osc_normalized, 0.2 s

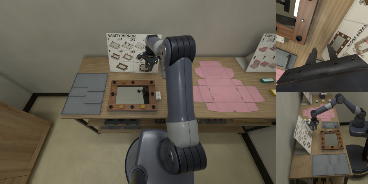R 617 204 906, 0 1 -100, 61 79 0, 37. Base. Camera 9 168 1515, 52 10 -85, 20 -98 0

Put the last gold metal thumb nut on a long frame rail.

[0.211, -0.297, 0.008, -0.012, 0.007, 0.523, 0.33, 0.000, 0.000, 0.000]
